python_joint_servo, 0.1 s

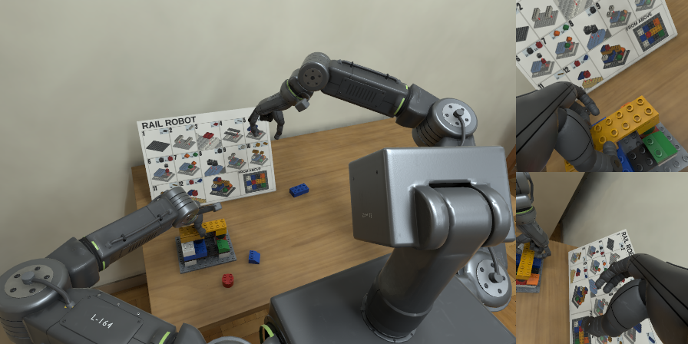R joints 119 31 -98 82 113 -64 1, 571 -59 335, 0 0 -100, 64 77 0, 41, tips 13 13 105, 20 66 105, 5 67 105, -8 34 55, -18 33 50. L joints 94 53 -102 114 64 -54 70, 524 139 102, -10 -23 -97, -99 10 8, 25, tips 14 -13 90, 13 -65 90, 5 -37 56, -8 -35 50, -18 -34 45. Torso joints 640. Base. Camera -57 245 789, 70 -32 -64, -38 -92 4
right.servo_j([2.069, 0.548, -1.707, 1.428, 1.966, -1.111, 0.015])
right.gripper.move(0.041)
right.move_thumb(0.013, 0.013, 0.105)
right.move_index(0.020, 0.066, 0.105)
right.move_middle(0.005, 0.067, 0.105)
right.move_ring(-0.008, 0.034, 0.055)
right.move_little(-0.018, 0.033, 0.050)
left.servo_j([1.637, 0.923, -1.786, 1.985, 1.118, -0.934, 1.220])
left.gripper.move(0.025)
left.move_thumb(0.014, -0.013, 0.090)
left.move_index(0.013, -0.065, 0.090)
left.move_middle(0.005, -0.037, 0.056)
left.move_ring(-0.008, -0.035, 0.050)
left.move_little(-0.018, -0.034, 0.045)
torso.move(0.640)
base.move(0.000, 0.000, 0.000)

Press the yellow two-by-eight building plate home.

right.servo_j([2.066, 0.549, -1.709, 1.432, 1.964, -1.106, 0.016])
right.move_index(0.019, 0.066, 0.105)
right.move_little(-0.018, 0.033, 0.049)
left.servo_j([1.631, 0.893, -1.784, 1.919, 1.040, -0.908, 1.229])
left.gripper.move(0.026)
left.move_index(0.013, -0.066, 0.091)
left.move_middle(0.005, -0.037, 0.061)
left.move_ring(-0.008, -0.034, 0.054)
left.move_little(-0.018, -0.034, 0.048)
torso.move(0.642)
